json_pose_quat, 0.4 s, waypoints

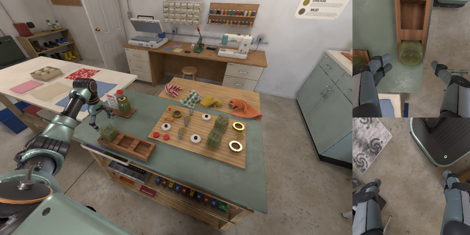R 52 -300 639, -18 -4 -98, 61 78 -15, 126, tips 0 -75 146, 12 74 147, -12 74 147. L 488 609 1028, 0 1 -100, -100 1 0, 84, tips 0 51 145, 12 -49 146, -12 -49 147. Base. Camera 128 32 1588, 67 26 -69, 37 -93 0
{"right": {"position": [0.052, -0.300, 0.639], "rotation": [0.077, -0.328, -0.940, 0.050], "gripper": 0.126, "thumb": [0.000, -0.075, 0.146], "index": [0.012, 0.074, 0.147], "middle": [-0.012, 0.074, 0.147]}, "left": {"position": [0.488, 0.609, 1.028], "rotation": [0.004, -0.704, 0.710, 0.001], "gripper": 0.084, "thumb": [0.000, 0.051, 0.145], "index": [0.012, -0.049, 0.146], "middle": [-0.012, -0.049, 0.147]}, "base": [0.000, 0.000, 0.000]}

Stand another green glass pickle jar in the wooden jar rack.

{"right": {"position": [0.051, -0.300, 0.639]}, "left": {"position": [0.484, 0.598, 1.035], "rotation": [-0.002, -0.729, 0.685, -0.001], "thumb": [0.000, 0.052, 0.145], "index": [0.012, -0.050, 0.146], "middle": [-0.012, -0.049, 0.146]}}
